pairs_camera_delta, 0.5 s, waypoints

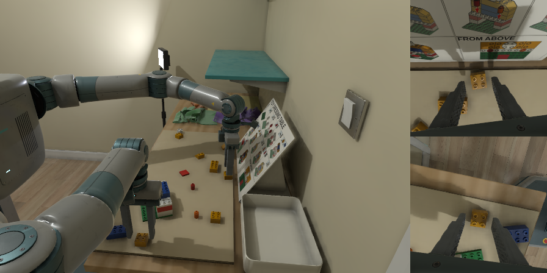R -180 271 713, -1 90 44, -100 -3 2, 52. L 92 125 1004, -2 90 43, 5 43 -90, 51. Base. Camera 1384, 2 -90 -44

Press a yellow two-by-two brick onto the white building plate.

R: position x=+0 y=+15 z=+8 rotation rx=+0.0 ry=+0.4 rz=+0.4 grip=-40 | L: position x=+0 y=+0 z=+0 | base forward=+0 left=+0 turn_left=+0.0
